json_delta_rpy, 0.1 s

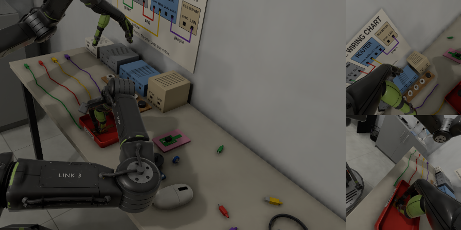R 383 67 21, 5 2 -100, -25 97 0, 3, tips 16 33 125, 16 58 126, 7 45 63, -10 43 56, -22 42 51. L 483 217 239, 0 0 -100, -100 0 0, 96, tips 15 12 123, 21 -106 124, 4 -106 125, -13 -107 122, -28 -104 102. Base. Camera 153 -697 685, 44 67 -60, 87 -47 12

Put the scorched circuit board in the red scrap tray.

{"right": {"position": {"x": 1.7, "y": -0.8, "z": 7.0}, "rotation": {"roll": 0.0, "pitch": 0.1, "yaw": -0.2}, "grip": 0.08, "thumb": {"thumb_x": 0.0, "thumb_y": -2.4, "thumb_z": 0.1}, "index": {"index_x": -0.1, "index_y": 2.5, "index_z": 0.2}}}
